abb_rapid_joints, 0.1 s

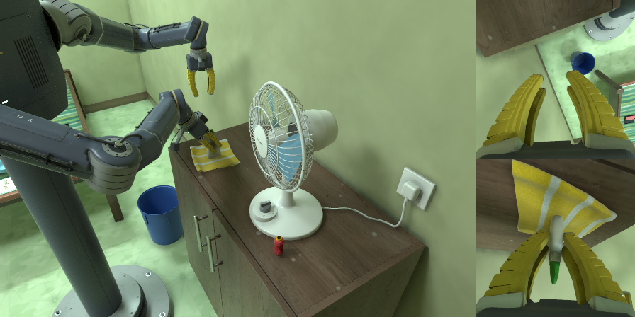R joints 63 -13 -98 87 61 -78 -105, 434 343 848, 29 45 -85, -84 55 0, 21. L joints -33 62 38 125 119 -126 9, 299 563 938, 4 -6 -100, -79 -61 1, 41. Camera 868 -526 1485, -30 76 -58, 94 34 -3
T_ROB_R: MoveAbsJ [63.1,-13.5,-98.1,87.4,61.2,-78.3,-105.3], vmax, fine, tool0;
T_ROB_R: g_MoveTo 21.2;
T_ROB_L: MoveAbsJ [-33.3,62.3,38.0,124.8,118.8,-126.1,9.0], vmax, fine, tool0;
T_ROB_L: g_MoveTo 40.9;

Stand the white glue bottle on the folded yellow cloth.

T_ROB_R: MoveAbsJ [63.0,-13.5,-98.2,87.3,61.1,-78.2,-105.3], vmax, fine, tool0;
T_ROB_R: g_MoveTo 61.1;
T_ROB_L: g_MoveTo 40.0;
